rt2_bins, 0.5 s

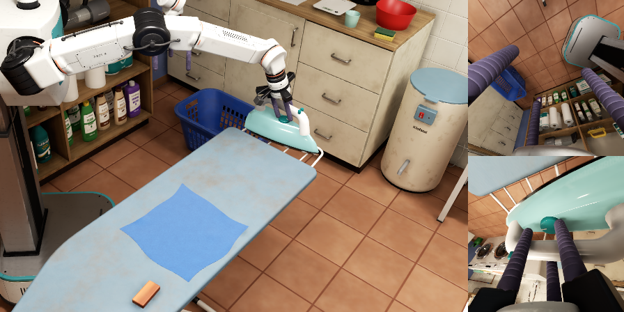R 887 -163 978, 36 1 -93, -89 30 -34, 44. L 499 51 1055, 0 -1 -100, -86 -50 1, 116. Camera 438 -1563 1950, 15 76 -63, 99 -13 8

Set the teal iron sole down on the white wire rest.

0 128 128 125 128 128 128 179 128 128 128 128 128 128 0
